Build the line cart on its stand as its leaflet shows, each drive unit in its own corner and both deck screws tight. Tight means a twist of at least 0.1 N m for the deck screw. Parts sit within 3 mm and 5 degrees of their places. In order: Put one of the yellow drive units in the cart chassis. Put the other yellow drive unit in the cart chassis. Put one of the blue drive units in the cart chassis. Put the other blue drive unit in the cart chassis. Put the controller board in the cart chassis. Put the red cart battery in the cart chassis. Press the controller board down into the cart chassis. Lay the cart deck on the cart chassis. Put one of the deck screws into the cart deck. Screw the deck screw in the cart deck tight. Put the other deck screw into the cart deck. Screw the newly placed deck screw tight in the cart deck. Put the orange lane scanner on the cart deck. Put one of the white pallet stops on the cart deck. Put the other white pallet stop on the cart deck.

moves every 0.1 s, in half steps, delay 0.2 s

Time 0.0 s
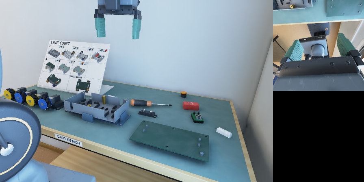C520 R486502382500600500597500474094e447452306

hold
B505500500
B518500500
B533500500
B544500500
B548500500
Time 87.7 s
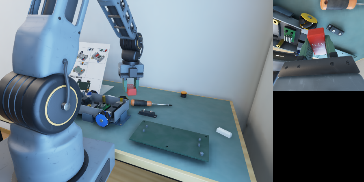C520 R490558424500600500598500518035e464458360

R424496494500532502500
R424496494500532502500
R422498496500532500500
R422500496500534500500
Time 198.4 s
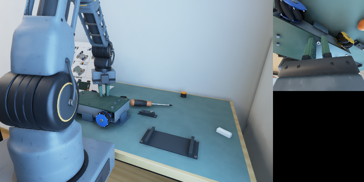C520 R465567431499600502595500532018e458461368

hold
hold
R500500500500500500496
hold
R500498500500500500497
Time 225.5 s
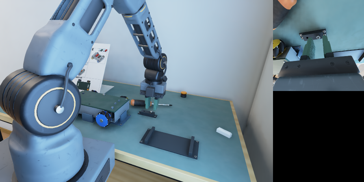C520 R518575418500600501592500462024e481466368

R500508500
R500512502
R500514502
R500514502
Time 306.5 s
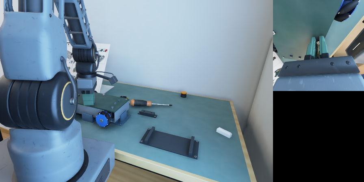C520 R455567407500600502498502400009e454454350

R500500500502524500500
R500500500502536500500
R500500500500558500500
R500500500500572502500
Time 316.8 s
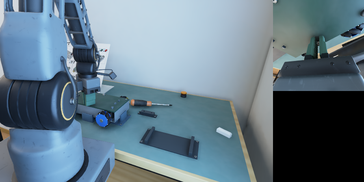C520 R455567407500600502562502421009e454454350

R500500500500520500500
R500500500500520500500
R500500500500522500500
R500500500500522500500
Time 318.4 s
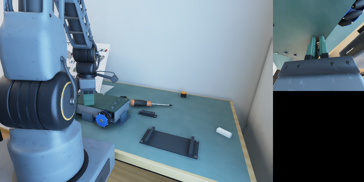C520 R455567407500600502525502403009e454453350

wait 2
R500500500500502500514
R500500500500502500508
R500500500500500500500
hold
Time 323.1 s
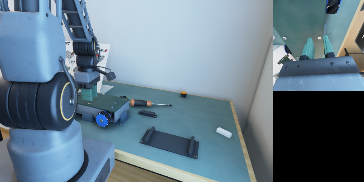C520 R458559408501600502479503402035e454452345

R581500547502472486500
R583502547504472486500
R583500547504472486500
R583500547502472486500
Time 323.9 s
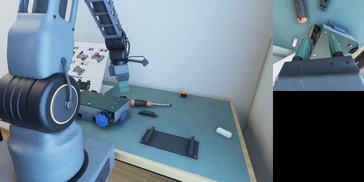C520 R493557428517598509521506402052e463457360

R580502549504472486500
R582500549504472486500
R582500549504472486500
R582500549502472484500
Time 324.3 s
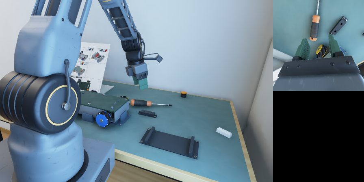C520 R511557438524596516542505409052e470462368

R578502548504474486500
R577506546506476489500
R579510546507480491500
R578514550507482491500
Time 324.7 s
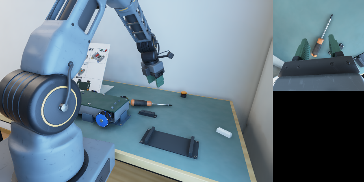C520 R529557449529593524560501420052e479469374

R578516550507484491500
R580516549509484493500
R580516549509484493500
R578518548509484491500
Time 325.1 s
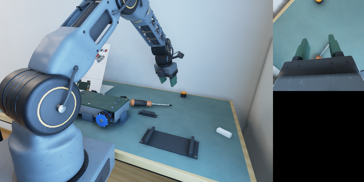C520 R546560459531589532570501429052e489481381

R570530549507488493500
R559544546505492495500
R540548535
R521542523502498498500
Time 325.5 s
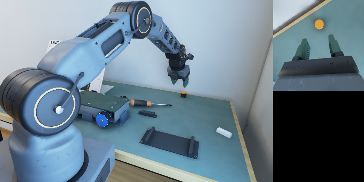C520 R563565470532586539577501436052e498499388

R508524513
hold
hold
hold
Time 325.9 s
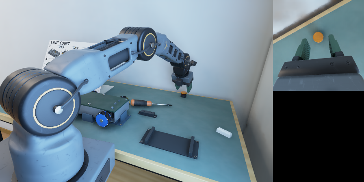C520 R567572474532586541578500438052e500507390

R500504502
R501508504
R503512506
R505516507
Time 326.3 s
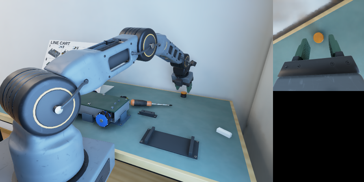C520 R567573474532585541578501438052e500508390

R505518507
R505518509
R505516509
R505516509
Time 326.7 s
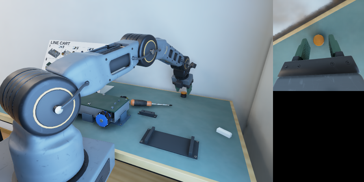C520 R568576476532585541578501438052e501514391

R505516509
R505516509
R505512505
R504508502
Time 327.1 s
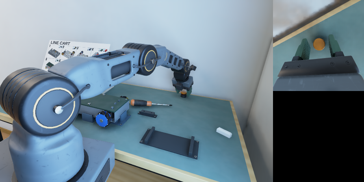C520 R569580478532585541578501438052e502520392

hold
hold
hold
R500500500500500500460
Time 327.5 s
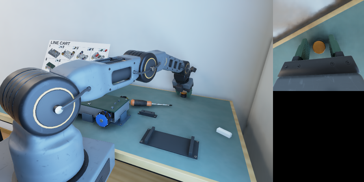C520 R570582478532585541578501438052e502525392

R500500500500500500460
R500500500500500500460
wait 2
R500500500500500500460
R500500500500500500465
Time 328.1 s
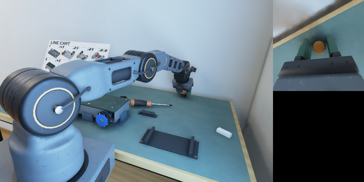C520 R570581478532585541578501438035e502525392

hold
hold
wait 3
R498482498
R495462493
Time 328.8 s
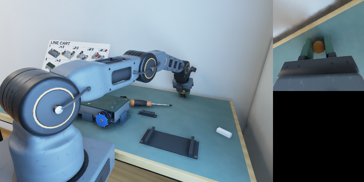C520 R570581478532585541578500438031e502525392

R486440486500496500500
R475430477500490502500
R462432467500480502500
R451442459500470500500
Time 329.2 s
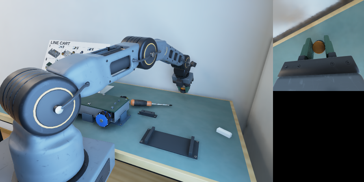C520 R567570475530585542580501440031e500507390

R443446454498468500500
R441448454498468502500
R441458454500466502500
R445472455500466500500
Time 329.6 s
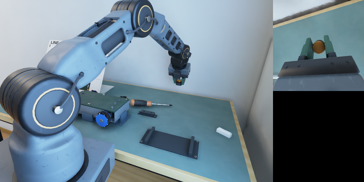C520 R555557466520585548592500460031e494485381

R447484459500466500500
R449494461498464502500
R447500459498462502500
R445500457500462500500
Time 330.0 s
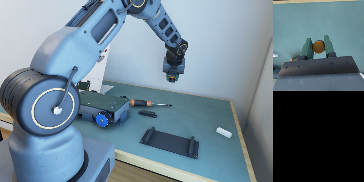C520 R543553456507585551599500486031e489474373

R443500454500462500500
R445502455500462502500
R445502455500462502500
R443500454500462500500
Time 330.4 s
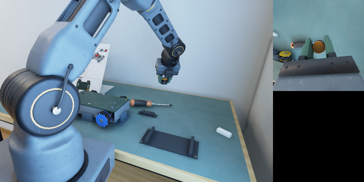C520 R530553446492585551599500514031e485467367

R443500456498462500500
R443500456498460502500
R445502455500460502500
R446502453500462500500
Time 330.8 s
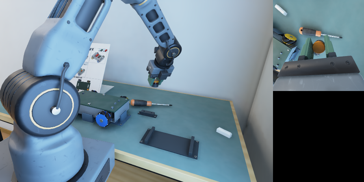C520 R518553436478586547591500542031e481463362

R445500455500462500500
R445500457498462502500
R449500457498462502500
R451500457500464500500
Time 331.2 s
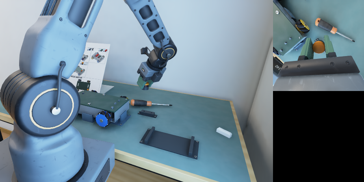C520 R505553426465586538575501566031e477460357

R444500452500470500500
R436500445500474500500
R433500441500476500500
R433500439498474500500
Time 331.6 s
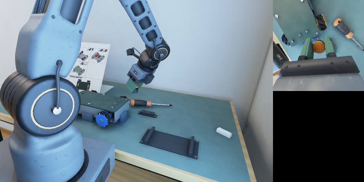C520 R493554415457586529557500582031e471456352

R435504439498474502500
R440510446500476502500
R462524465500484500500
R484532484
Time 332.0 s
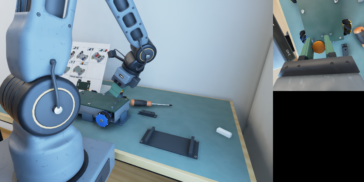C520 R478555402452585521540500591031e464453345

R497524496
hold
hold
hold
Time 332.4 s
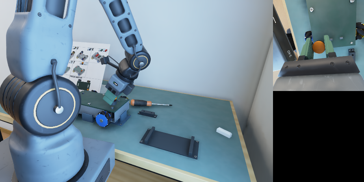C520 R476559400452586519538501593031e465454346

R500504500
R498508500
R498510500
R498510498
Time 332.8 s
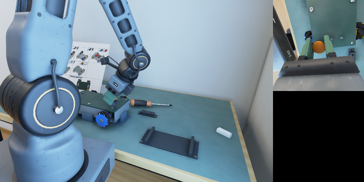C520 R476560400452586519538500593031e466454347

R500506498
hold
hold
hold
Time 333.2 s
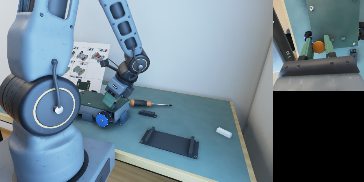C520 R476562400452586519538501593031e466454348

R500500500
R500502500
R500504500
R500506500
hold
R500504500
R500504500
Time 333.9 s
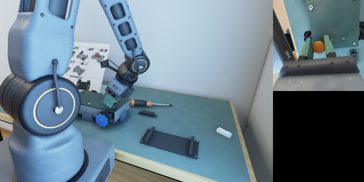C520 R476563400452586519538501592031e467454348

R500504500
R500504500
R500504500
R500504500
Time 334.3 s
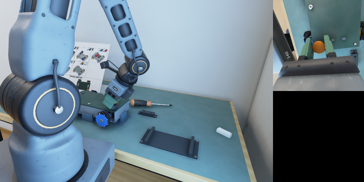C520 R476563400452586519538500593031e467454349

R500504500
R500506500
hold
R500506502
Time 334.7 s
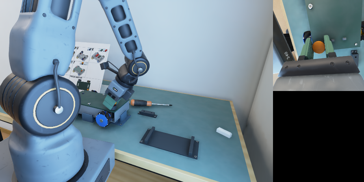C520 R476564400452585520538500593031e468455349

hold
hold
hold
R500504502
hold
R500502502
hold
hold
R500500500500500500500
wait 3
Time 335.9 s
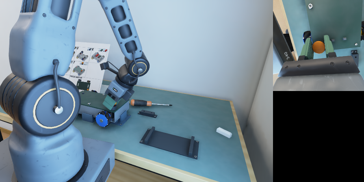C520 R476564400452585520538500593031e468455349

R500500500500500500514
R500500500500500500513
hold
hold
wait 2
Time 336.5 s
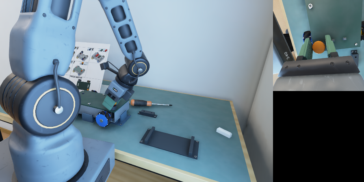C520 R476564400452585520538500593044e468455349

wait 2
R508486497498500500500
R521470495
R538456489
R552450487500502500500
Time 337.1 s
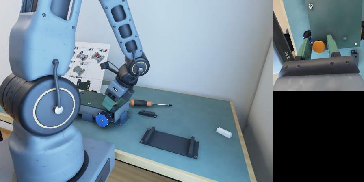C520 R477562400452586519538501593044e467454347

R562468490495510493500
R569490493488516486500
R577502494486520482500
R585508495486520482500
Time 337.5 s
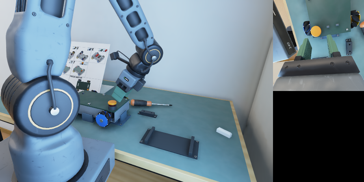C520 R489554397456588519543502590044e467453344

R588510493486520482500
R589510495486520482500
R587510495486520482500
R588512493486522482500
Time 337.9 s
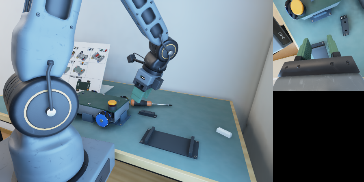C520 R508555396471594515556504582044e473455347

R586512493486522482500
R586510493486520480500
R588510493486520480500
R588510493486520482500
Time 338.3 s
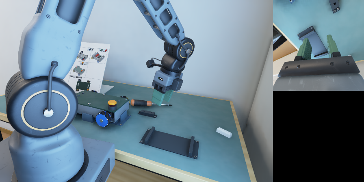C520 R527557394485599508569504572044e480458350

R588510491490516485500
R586512491491512489500
R584514491495508493500
R582516492
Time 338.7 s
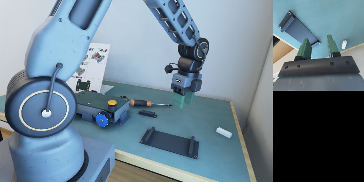C520 R547559392498600501579501562044e490464354

R582516492
R582518490
R582518490
R580522490
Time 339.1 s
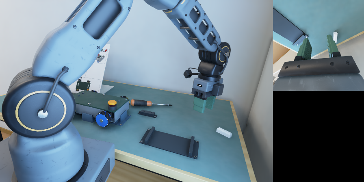C520 R565562390499600499580501560044e501473356

R566538492
R547554494
R525554497
R508546501
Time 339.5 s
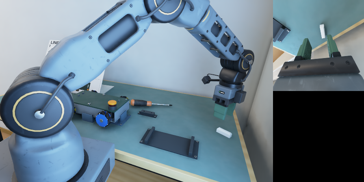C520 R581569388499600499580501560044e512485357

R500526502
hold
hold
hold
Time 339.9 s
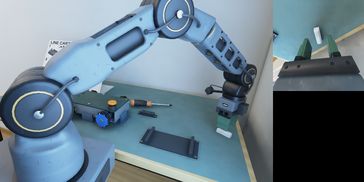C520 R583577388499600499580501560044e514488358

R500504500500500500484
R500508500
R500510500
R500512500500498498500
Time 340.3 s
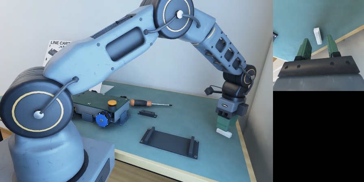C520 R583578388499600499580501560044e514488358

R500516500
R498516500
R500516500
R500514500
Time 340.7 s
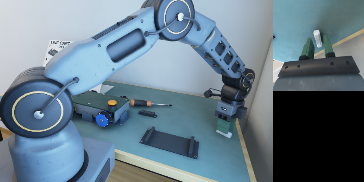C520 R583581387500600499580500561028e515489358

R500512500
R498508500
R500504500
hold
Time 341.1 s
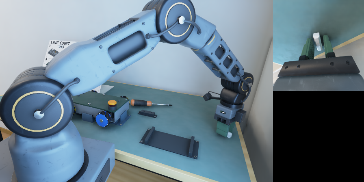C520 R583584387500600499580500561028e516491358

R500500500
hold
R500500500502500500472
hold
hold
